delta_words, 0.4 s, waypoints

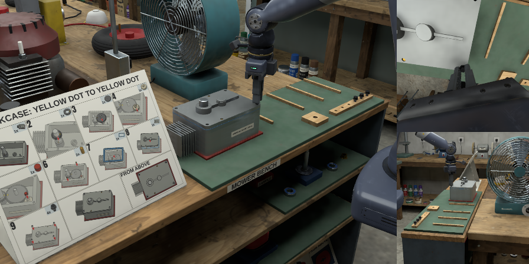R 165 524 1171, 0 100 0, 39 0 92, 12. Base. Camera 653, 0 48 88, 100 0 0

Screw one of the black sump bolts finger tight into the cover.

R right 0 cw 37 close 4 B500500500
